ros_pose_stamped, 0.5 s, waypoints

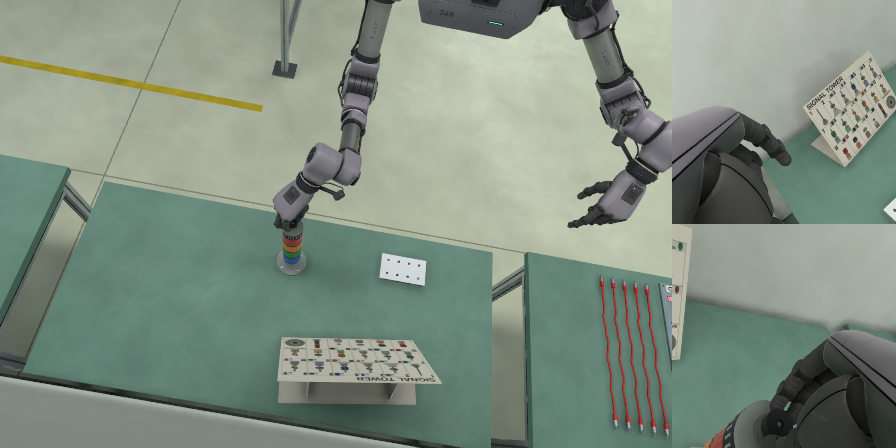R 543 -350 323, 0 1 -100, 76 -65 -1, 18, tips 15 30 124, 22 64 126, 5 62 124, -12 43 56, -28 40 51. L 480 324 554, -8 -24 -97, -97 23 3, 48, tips 15 -3 124, 24 -90 126, 5 -43 74, -11 -40 66, -27 -38 59. Base. Camera 1041 -267 1452, -42 3 -91, -15 98 10
right_pose: {position: {x: 0.5428, y: -0.3498, z: 0.3231}, orientation: {x: -0.909, y: -0.417, z: -0.005, w: 0.005}}
right_gripper: {position: 0.0178}
right_thumb: {thumb_x: 0.0151, thumb_y: 0.0301, thumb_z: 0.1241}
right_index: {index_x: 0.0220, index_y: 0.0639, index_z: 0.1255}
right_middle: {middle_x: 0.0050, middle_y: 0.0620, middle_z: 0.1240}
right_ring: {ring_x: -0.0118, ring_y: 0.0428, ring_z: 0.0555}
right_little: {little_x: -0.0277, little_y: 0.0399, little_z: 0.0509}
left_pose: {position: {x: 0.4798, y: 0.3243, z: 0.5541}, orientation: {x: 0.616, y: -0.777, z: 0.068, w: 0.109}}
left_gripper: {position: 0.0483}
left_thumb: {thumb_x: 0.0151, thumb_y: -0.0032, thumb_z: 0.1242}
left_index: {index_x: 0.0244, index_y: -0.0896, index_z: 0.1258}
left_middle: {middle_x: 0.0050, middle_y: -0.0433, middle_z: 0.0743}
left_ring: {ring_x: -0.0113, ring_y: -0.0402, ring_z: 0.0658}
left_little: {little_x: -0.0271, little_y: -0.0378, little_z: 0.0591}
base: {forward: 0.0000, left: 0.0000, turn_left: 0.000}

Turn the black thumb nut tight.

right_pose: {position: {x: 0.5444, y: -0.3494, z: 0.3227}, orientation: {x: -0.996, y: 0.090, z: 0.000, w: 0.004}}
right_gripper: {position: 0.0027}
right_thumb: {thumb_x: 0.0181, thumb_y: 0.0441, thumb_z: 0.1201}
right_index: {index_x: 0.0210, index_y: 0.0539, index_z: 0.1225}
right_middle: {middle_x: 0.0050, middle_y: 0.0570, middle_z: 0.1219}
right_ring: {ring_x: -0.0116, ring_y: 0.0422, ring_z: 0.0558}
right_little: {little_x: -0.0274, little_y: 0.0398, little_z: 0.0509}
left_pose: {position: {x: 0.4799, y: 0.3245, z: 0.5544}, orientation: {x: 0.616, y: -0.777, z: 0.069, w: 0.109}}
left_thumb: {thumb_x: 0.0152, thumb_y: -0.0035, thumb_z: 0.1242}
left_index: {index_x: 0.0245, index_y: -0.0893, index_z: 0.1257}
left_middle: {middle_x: 0.0050, middle_y: -0.0433, middle_z: 0.0744}
left_ring: {ring_x: -0.0115, ring_y: -0.0402, ring_z: 0.0651}
left_little: {little_x: -0.0273, little_y: -0.0379, little_z: 0.0589}
